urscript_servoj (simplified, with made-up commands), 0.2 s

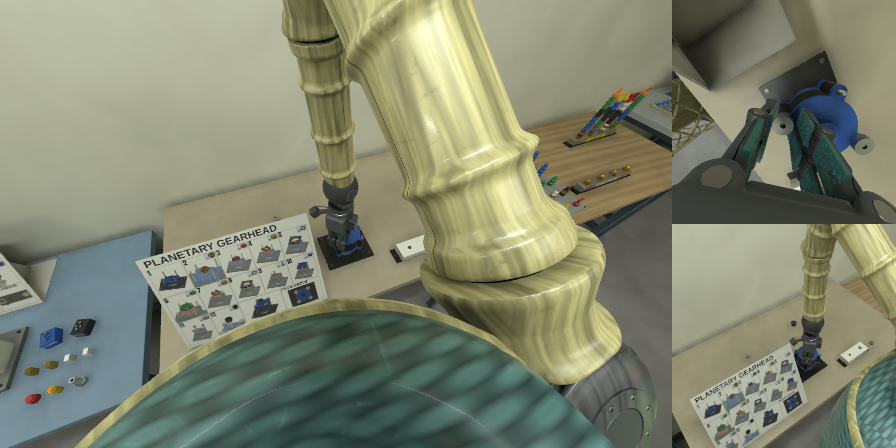R joints 134 -9 -2 132 -105 8 66, 518 -196 128, -1 0 -100, 70 -71 -1, 28. Torso joints 803. Base. Head -21 53. Camera 119 -28 792, 55 -22 -80, -37 -93 0
servoj([2.3456, -0.1642, -0.0267, 2.3111, -1.8346, 0.1406, 1.1588])
rq_move(192)
set_torso([0.803])
set_base([0.000, 0.000, 0.0000])
set_head([-0.3747, 0.9327])

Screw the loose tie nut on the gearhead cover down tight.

servoj([2.3461, -0.1791, -0.0301, 2.3070, -1.8369, 0.1537, 1.1680])
rq_move(193)
